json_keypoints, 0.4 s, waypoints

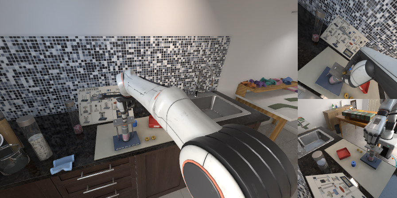R 636 144 195, 0 0 -100, 99 11 0, 7, tips 21 46 177, 22 87 178, 9 62 106, -14 57 94, -30 56 85. Camera 30 136 618, 86 -20 -46, -23 -97 0
{"arm": {"points": [635.8, 143.8, 314.9, 622.2, 142.1, 194.9, 649.4, 145.1, 194.9], "thumb": [21.2, 45.8, 176.8], "index": [22.4, 87.2, 178.0], "middle": [9.1, 61.6, 105.5], "ring": [-14.0, 57.0, 93.9], "little": [-30.1, 55.6, 84.6]}}

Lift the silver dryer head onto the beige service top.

{"arm": {"points": [635.8, 143.7, 314.8, 625.8, 142.4, 194.8, 645.9, 144.7, 194.8], "thumb": [21.2, 53.2, 176.9], "index": [22.4, 80.6, 178.1], "middle": [9.0, 61.7, 105.7], "little": [-30.2, 55.4, 84.8]}}
